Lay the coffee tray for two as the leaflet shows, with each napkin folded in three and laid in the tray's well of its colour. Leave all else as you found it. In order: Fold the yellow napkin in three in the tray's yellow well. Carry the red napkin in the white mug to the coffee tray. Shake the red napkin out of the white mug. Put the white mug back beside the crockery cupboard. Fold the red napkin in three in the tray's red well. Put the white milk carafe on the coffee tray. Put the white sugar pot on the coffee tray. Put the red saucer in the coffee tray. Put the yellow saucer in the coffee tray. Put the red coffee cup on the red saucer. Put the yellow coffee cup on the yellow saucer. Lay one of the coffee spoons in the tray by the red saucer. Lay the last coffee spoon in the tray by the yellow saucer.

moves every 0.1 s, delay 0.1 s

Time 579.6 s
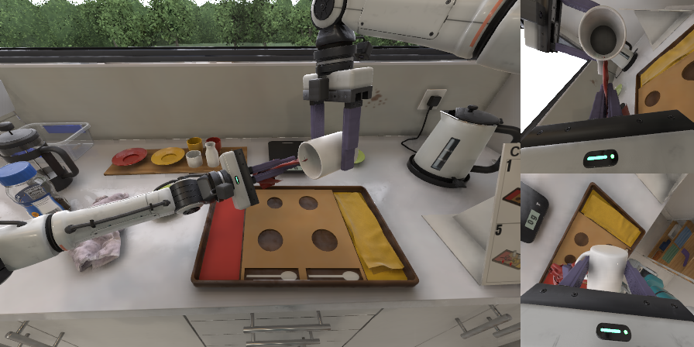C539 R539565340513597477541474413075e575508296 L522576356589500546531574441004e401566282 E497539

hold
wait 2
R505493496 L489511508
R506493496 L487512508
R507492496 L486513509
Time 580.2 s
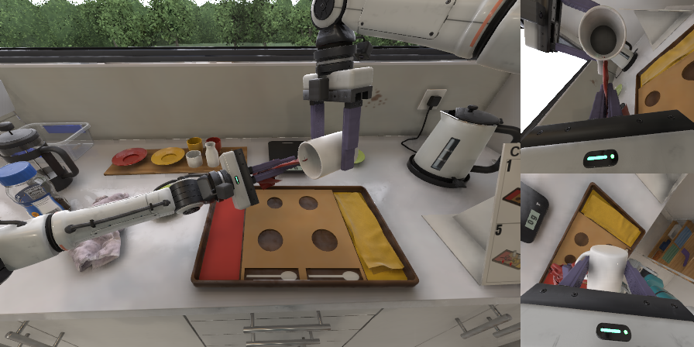C539 R539565340513597477541474413075e576508296 L522576356589500546531574441004e401566282 E497539

R508492496 L485514510
R508491495 L484515511
R509490495 L482516511
R509490495 L481517512
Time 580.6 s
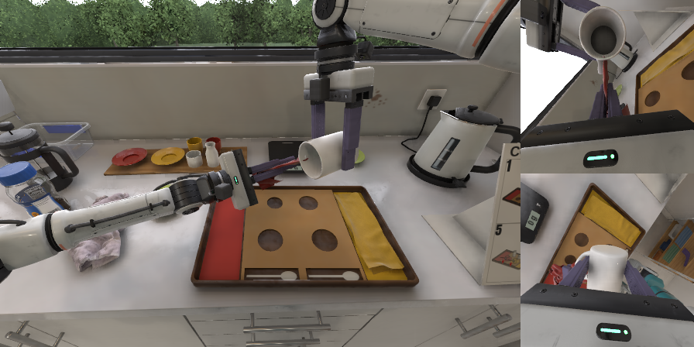C539 R540565340513597478541474412076e576508296 L522576356589499545531574441004e401565283 E497539

R510490494e504493496 L480519513
R511489494e504490494 L479520513
R511488494e503491495 L478520514
R511488494e504494496 L477522515
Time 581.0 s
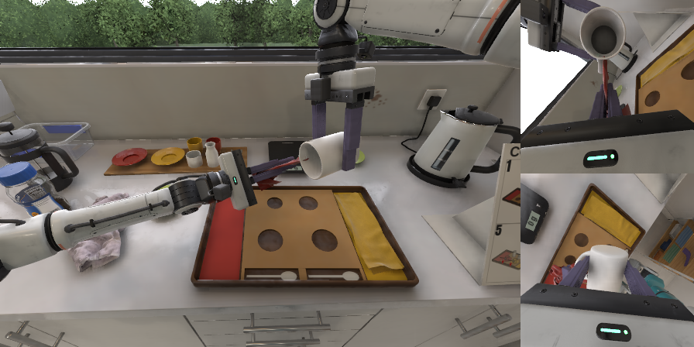C539 R541567339513597478541475412075e577508294 L523579355589498545531574441004e402567281 E497539

R512488494e505495496 L476523516
hold
hold
hold
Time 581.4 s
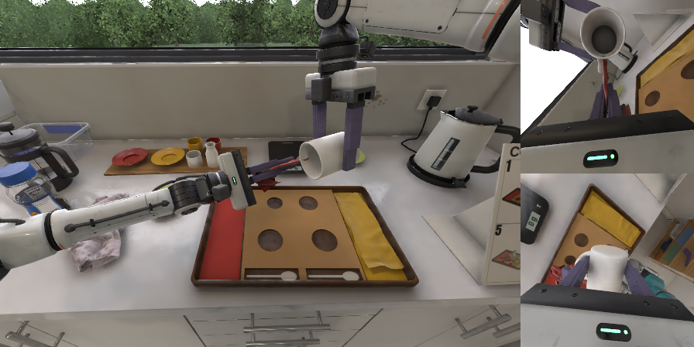C539 R541567339513597478541475412075e578508294 L523579355590498544531574441004e402567281 E497539

hold
hold
hold
hold
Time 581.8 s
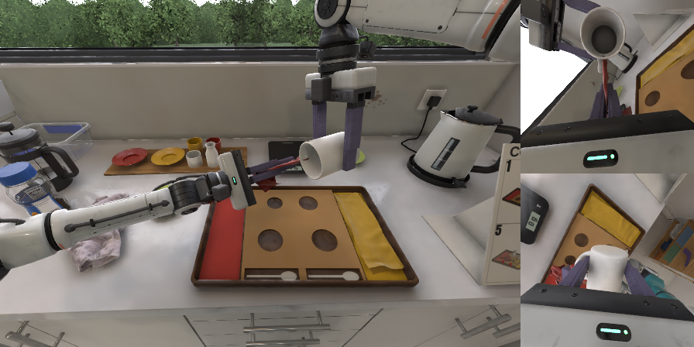C539 R541567339513597478541475412075e578508294 L523579355590498544531574441004e402567281 E497539

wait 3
R512487494 L476523516
R513487494 L475524516
R513487493 L474525516
R513487493
R513486493 L474525517
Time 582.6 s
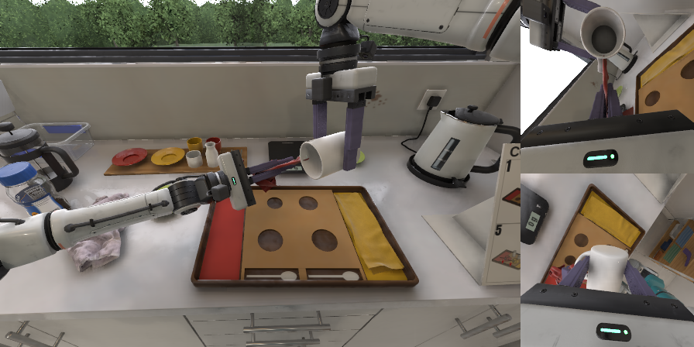C539 R541567339513597478541475412075e578508294 L522579355590497544531575441004e402567281 E497539

L473526518
R514486493 L472527518
hold
hold
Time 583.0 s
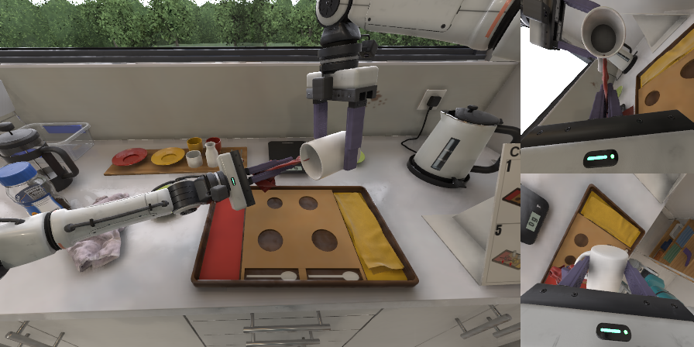C539 R542566339512597479541476412076e578507294 L522579355590497544531575441004e402567281 E497539

L473524518
hold
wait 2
R513489493 L475522517
R512490494 L477521516
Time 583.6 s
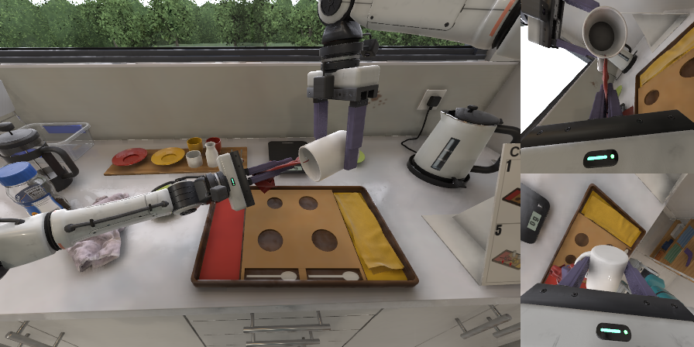C539 R542566339511597479541476412077e579507294 L522579355590498544531575441004e402567281 E497539

R511491495 L479519514
R510492495 L481518513
R509492495 L483516512
R508493496 L485514511
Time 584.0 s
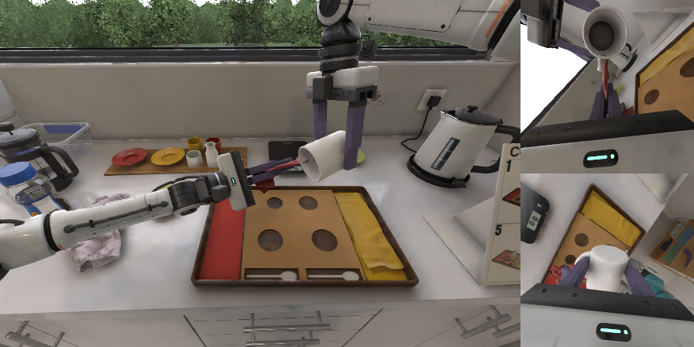C539 R541567339512597478541475412077e578508294 L522580355589499545531574441004e402567281 E497539

R507494497 L486512509
R505495497 L488510508
R504495497 L490508507
R504496498 L493507506
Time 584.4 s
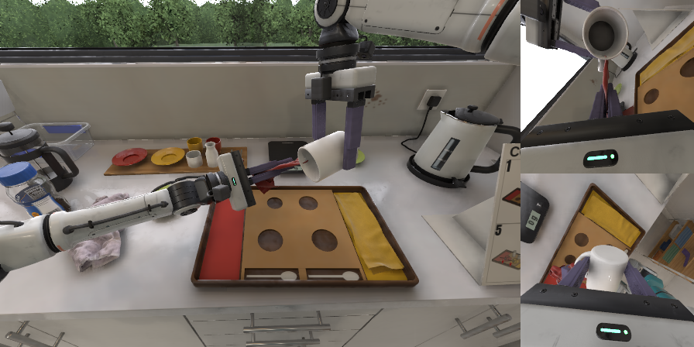C539 R541567339513597477542474413077e577508294 L522580355589500546531574441004e402568281 E497539

R503497498 L495505505
R502498499 L496504503
R501498499 L497503502
R500499499 L499501501
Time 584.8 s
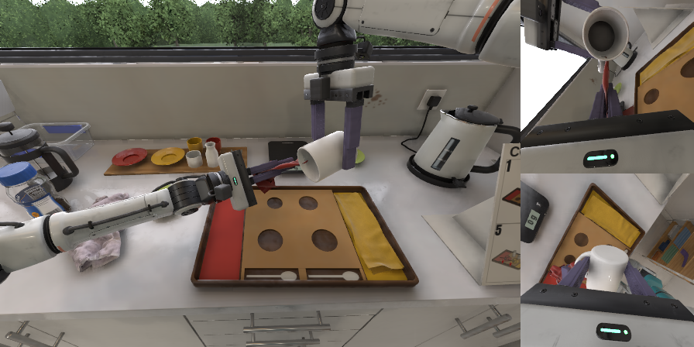C539 R541567339513596477542473413077e576509295 L522580356588501547531574441004e402569280 E497539

hold
hold
hold
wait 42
L499502500498500499540
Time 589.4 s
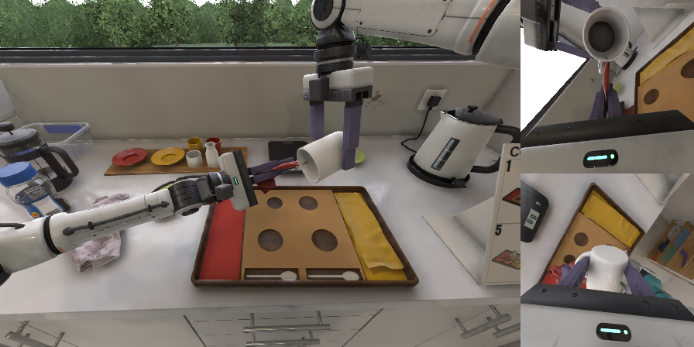C539 R541567339513596476543473414077e576509295 L523580355588501548531574441004e402569280 E497539

L499503498495500498540
L500503496492499496540
L501504494489499495540
L502504492487500494537
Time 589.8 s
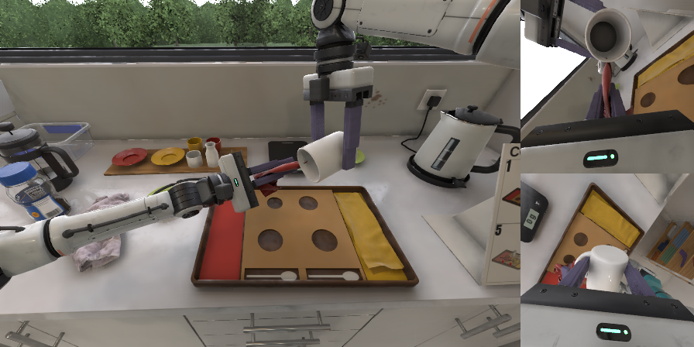C539 R541567339514596476543473414077e576509295 L523581354588502548535565433035e401571279 E497539

L504502491486500493500
L504503491486500492500
L504503491486500492518
L504502491486500493500
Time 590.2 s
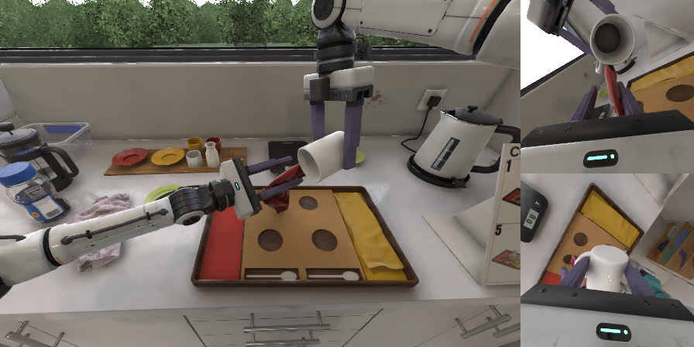C539 R541567339514596476543473414076e576509295 L524582350588502548542545421062e401574278 E497539

L503503490486500493508
L498503489487501494500
L492502488487502496504
L484501486487503499500
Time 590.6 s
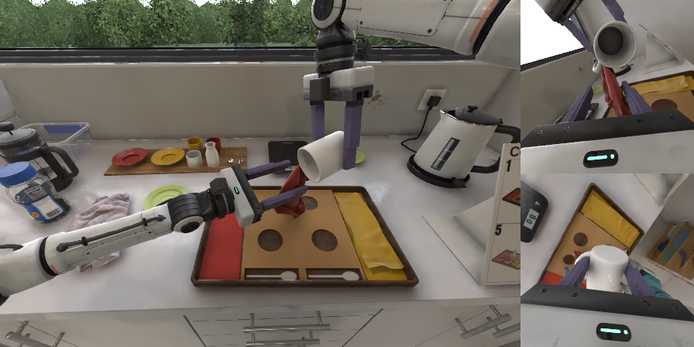C539 R541567339514596476543473414076e575509295 L524583346589504546544524413074e399574276 E497539

L478502483487504501504
L475502482487504501500
R499499500500500501500 L474502483488504501500
R498500500500500503500 L477502485489504502500
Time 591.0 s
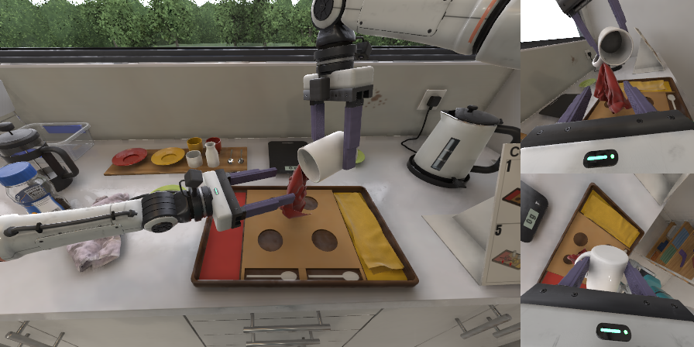C539 R541567339513596476543473414076e576509295 L513584338591513540539507408078e389554275 E497539

R497501499499501505500 L480501487491503502500
R495502497499502510500 L486500491495502501500
R493503496499503514500 L490499495
R493503495498504515500 L492499497
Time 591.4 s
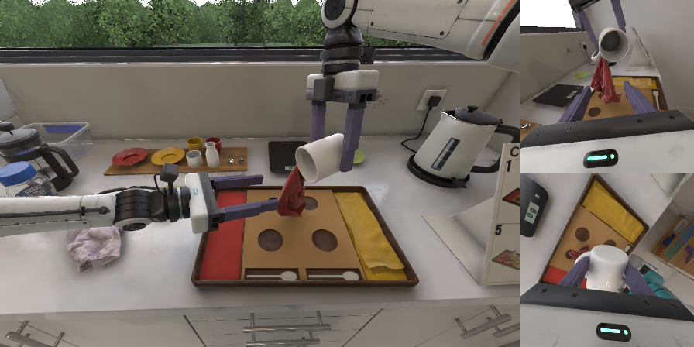C539 R539569338499597475544478413076e582511294 L506584334592518536537499407078e386542273 E497539

R493504495497504515500 L493499497e497492497
R492504495498503515500 L493499497
R492503496498503515500 L493499497
R492503496498503515500 L492499497
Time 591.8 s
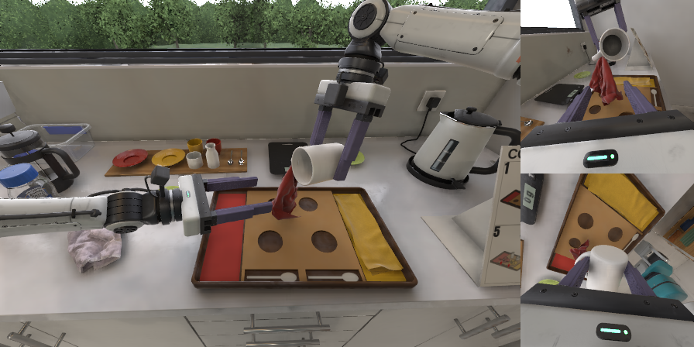C539 R536572336476593472544485411076e592517293 L503585333592518536536499407078e384541271 E497539

R492502496498503516500 L492499498500500500496
R492502495498504516500 L493499497
R493502496498504515500 L493499497
R493503496498503515500 L493499498
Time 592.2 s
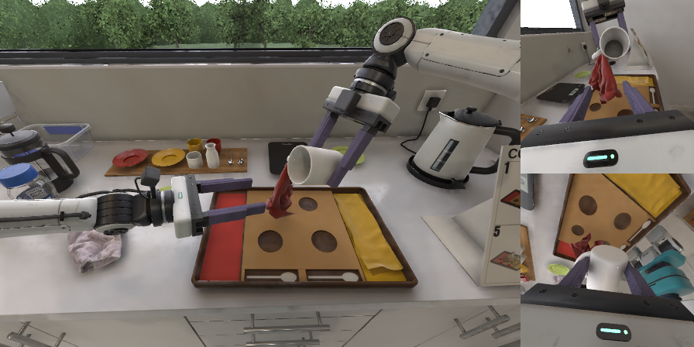C539 R532574334454584471541492409076e602524290 L500585332592518536536499407074e382539269 E497539

R493503496498503515500e516515492 L493499498
R493503497498503515490e516515491 L493499497
R493503496498503515490e516517491 L492498497
R493503496498504516490 L492498498
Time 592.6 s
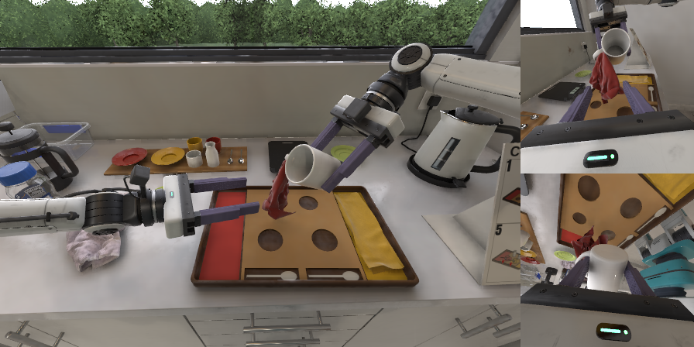C539 R528572333435570472538498408075e608527287 L495580332592518535536499407074e379534268 E497539

R493504496498504515500 L492500498
R494503497498503515500e513526492 L492499498
R494503497498503515500e512531492 L492499497500500500496
R495504497498503515500e510529491 L493499497
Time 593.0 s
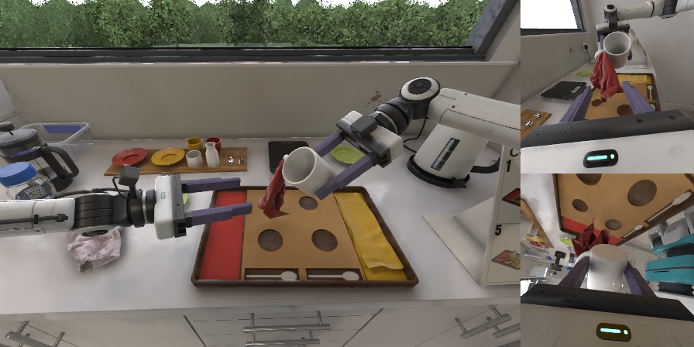C539 R526577331419553474533504406075e615541283 L493583330592518536537499407074e379535264 E497539

R495504496498503515500e509529490 L493499497
R494503496498503516500e507529490 L492498498500501500506
R495503496498503516500e505528490 L492498498
R496503497498503515500e504527490 L493499498e495503493
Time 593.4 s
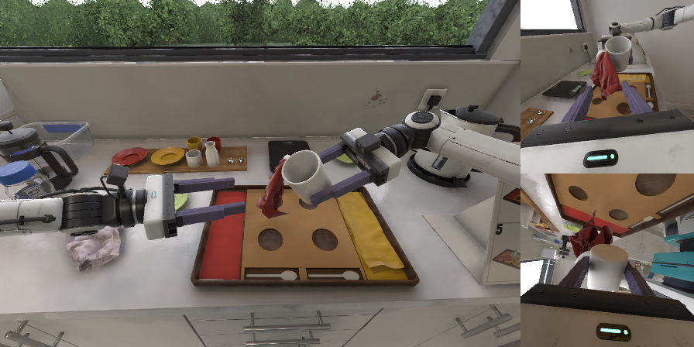C539 R522576330408531477527508404075e617551279 L488579330592518535535500406070e376530264 E497539

R496503497498503513500e502526490 L493500497
R496502498499502510500e500520493 L494500498
R497500498500501506500e499513495 L497499499e497503496
R499500499499501503500e500507498 Le497505497
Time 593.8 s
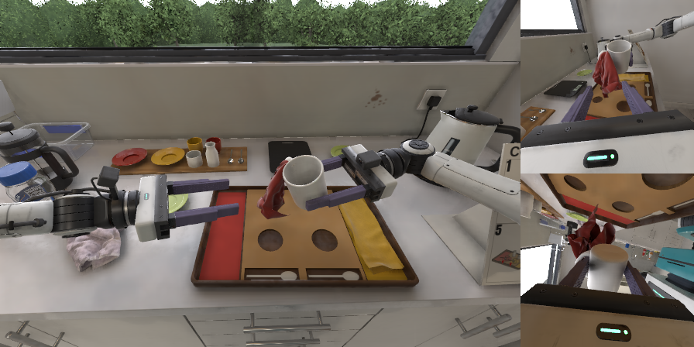C539 R521577329403517480522510403075e617560276 L486580329592518535535499406070e374533261 E497539

L499500500
hold
hold
R500500500
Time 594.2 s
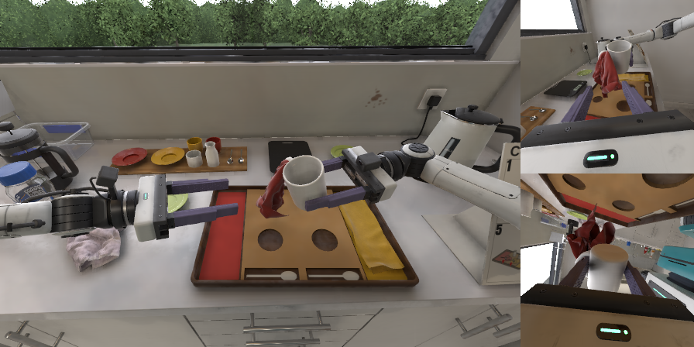C539 R521577329403516480521510403075e617560275 L486579329592518535535499406070e374533261 E497539

hold
hold
hold
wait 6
L503503501500500501500
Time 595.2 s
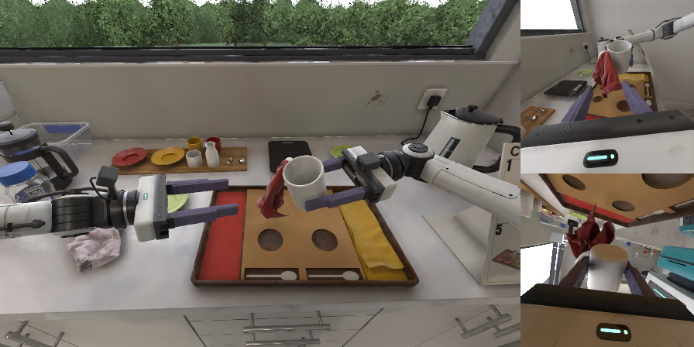C539 R521577329403516480521510403075e617560275 L486579329592518535535499406070e374533261 E497539

L506507504499501504494
L510512508498502507500
L514516510497503509500
L517519512497504511504
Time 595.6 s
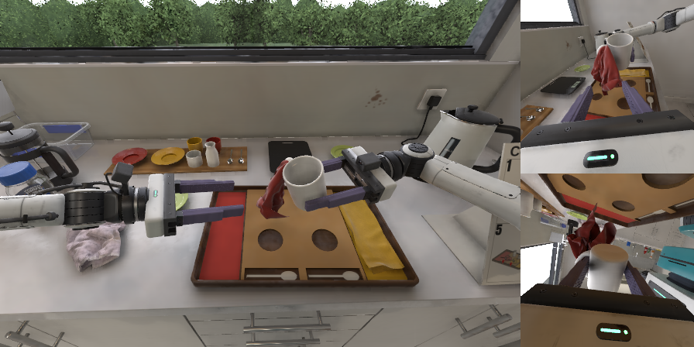C539 R521577329403516480521510403075e617560275 L490585332591527531532500405064e379529268 E497539

L517520513497504512496
L517521513497504512500
L517521512497504512492
L517520511496503512500e537483523
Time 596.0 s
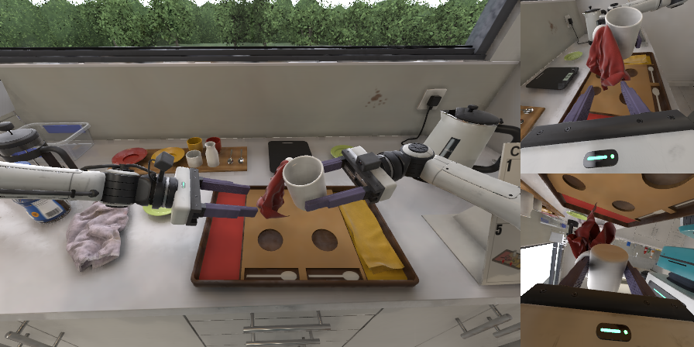C539 R521577329403516480521510403075e617560275 L498594338587544523526501403056e394520280 E497539

L516518511497503511500e535488520
L516516509498502507500e525499515
L516514506
L515512504
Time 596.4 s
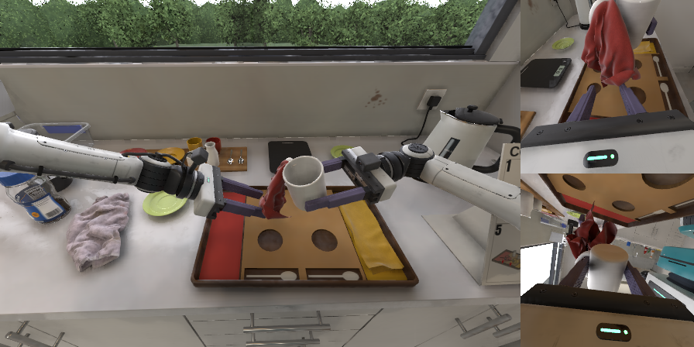C539 R521578329403516480521510403075e617560275 L505602342582554519523500403056e405520287 E497539

L515511504
L515511504
L514510503
L511507502
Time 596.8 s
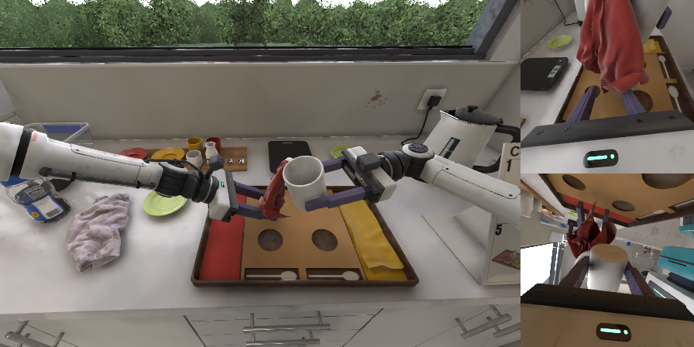C539 R521577329403516480521510403075e617560275 L512606343582554519523500403056e410525291 E497539

L506504502
L503502501
hold
hold
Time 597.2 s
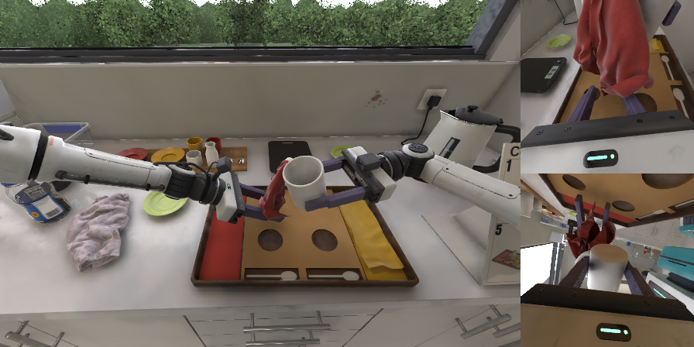C539 R521577329403516480521510403075e617560275 L513608344582554519523500403056e412526292 E497539

hold
hold
hold
hold
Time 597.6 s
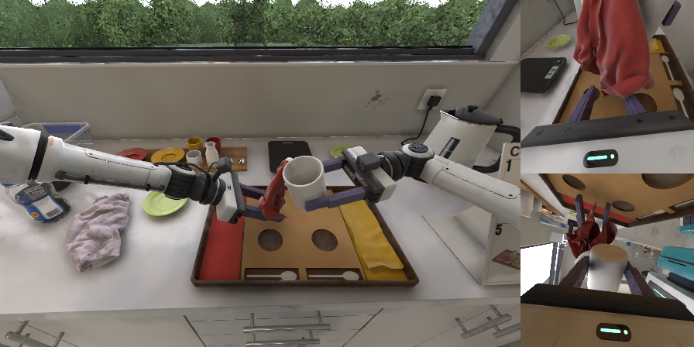C539 R521577329403516480521510403075e617560275 L513607344582554519523500403056e412526292 E497539

hold
hold
hold
hold
hold
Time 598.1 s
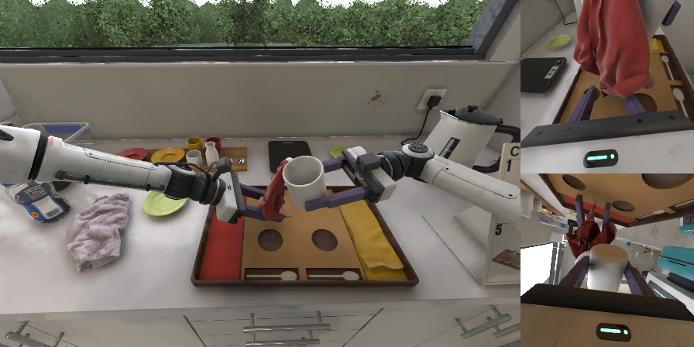C539 R521577329403516480521510403075e617560275 L513607344582554519523500403056e412526292 E497539

hold
L500500500500500500460
L500500500500500500460
L500500500500500500460
L500500500500500500460
hold
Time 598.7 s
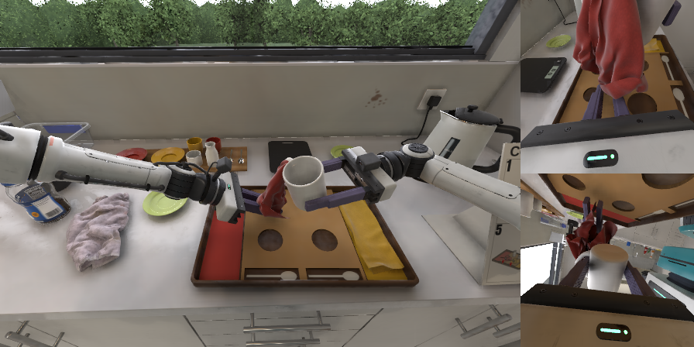C539 R521577329403516480521510403075e617560275 L513607344582554519523500403016e412526292 E497539

hold
hold
hold
hold
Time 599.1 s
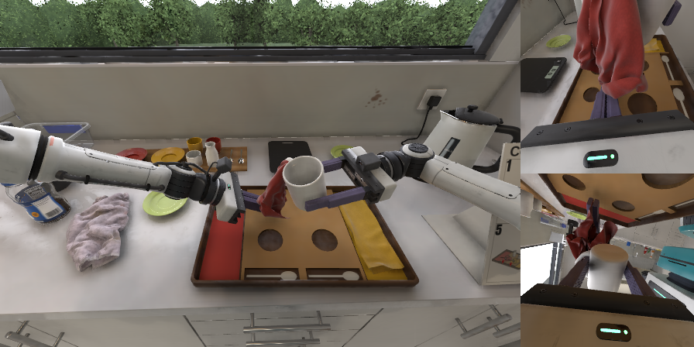C539 R521577329403516480521510403075e617560275 L513607344582554519523500403002e412526292 E497539

hold
hold
L496498498
L492495497501500499500
L485492496501500498500
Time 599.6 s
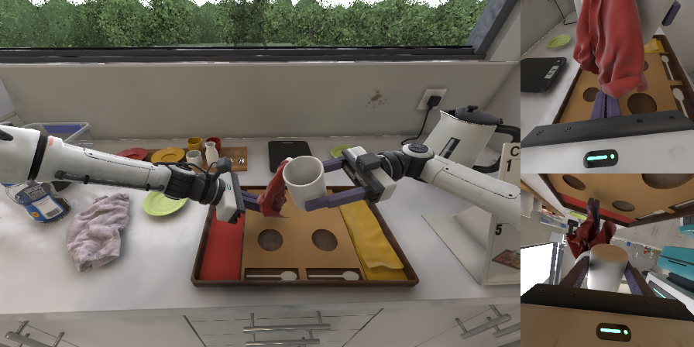C539 R521577329403516480521510403075e617560275 L512607343582554519523500403002e410526291 E497539

L479490494501501497500
L476489493501501497500
L475488492500500497500
L475487492500500497500
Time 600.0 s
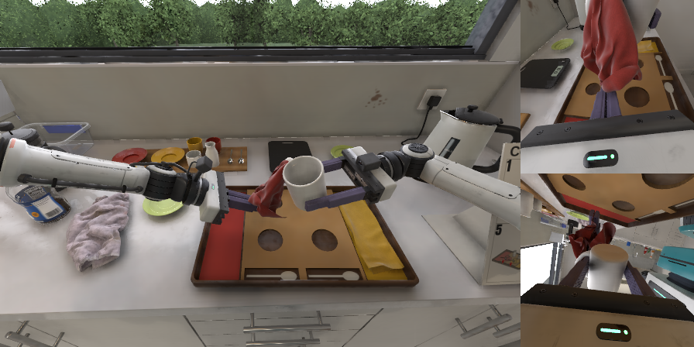C539 R521577329403516480521510403075e617560275 L503602341584550520523500403002e399524285 E497539

L475486493501501497500e476499483
L477484494501501497500e476501482
L480480496500500497500e479499482
L483477497500500498500e483496484
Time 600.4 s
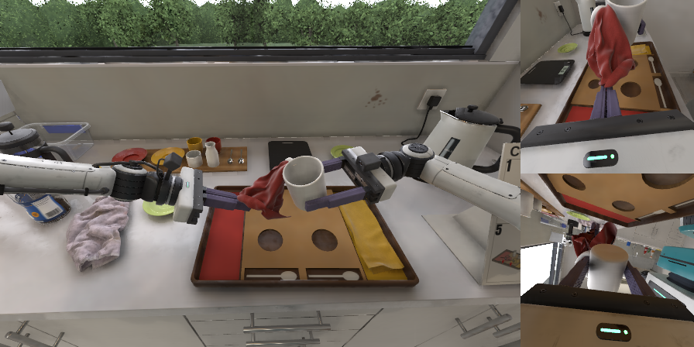C539 R521577329403516480521510403075e617560275 L492596338587546520523500403002e389524277 E497539

L485475498500501498500e485496484
L487474499e486497485
L487474499500500499500e487497485
L487472500501500498500e489495485
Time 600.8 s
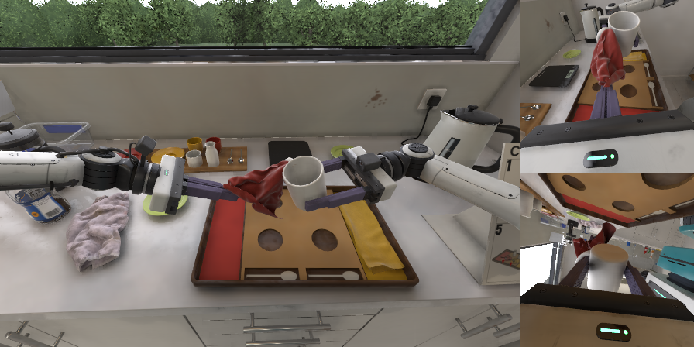C539 R521577330403516480521510403075e617560275 L486584337588544520522500403002e383522270 E497539

L488472500e490497486
L490472500
L493472500500500499500
L498472500e497493493
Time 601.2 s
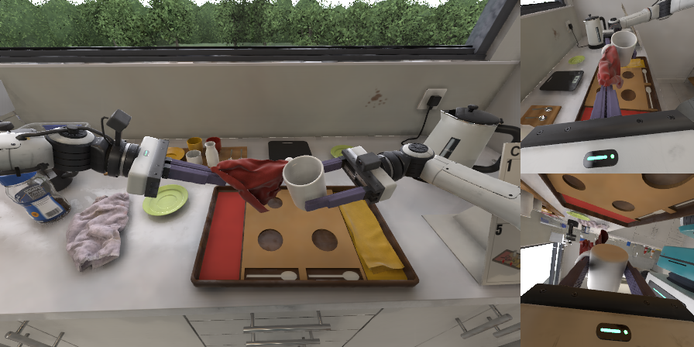C539 R521577329403516480521510403075e617560275 L481572337588542520522500403002e380519265 E497539

L501472500500500501500e499492495
L504472500e503486497
L507471499500500501500e506482498
L507471500499500501500e507482498
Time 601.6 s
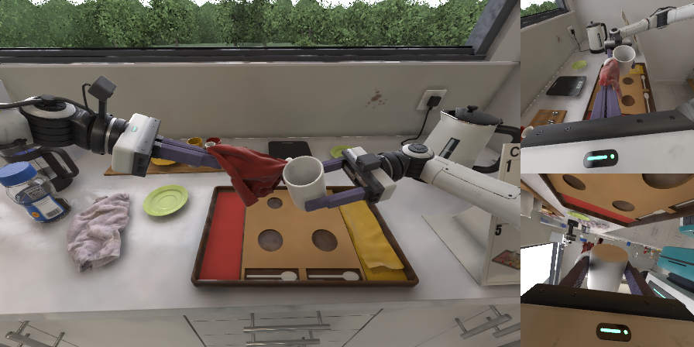C539 R522580328403516480522510403075e619562275 L483562336588543521523501403002e382515261 E497539

L507472500499500502500e508482499
L509472500500500502500
L511473500500500502500
L514476500500500502500
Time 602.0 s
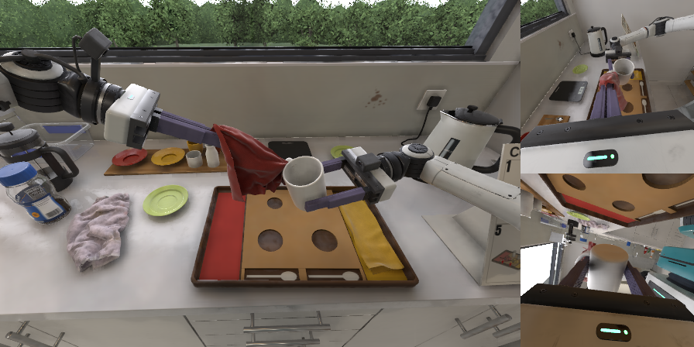C539 R522580328403516480522510403075e619563275 L487550336587546521523500403002e386507261 E497539

L517478500499500503500
L519478500499500504500
L521479500499500504500
L520480500500500503500
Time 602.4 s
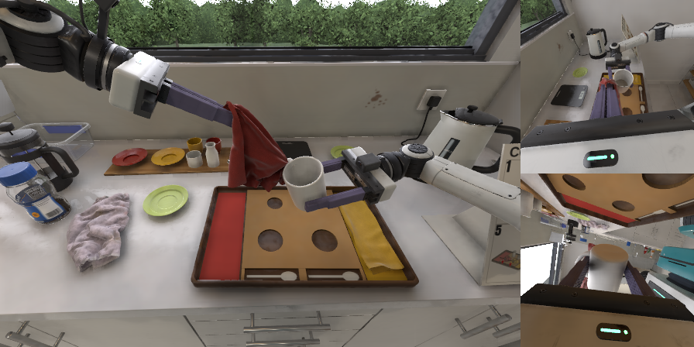C539 R522580328403516480522510403075e619563275 L494540336584551520523500403002e394498262 E497539

L518482499500500502500
L513487499500500502500
L508491500
hold
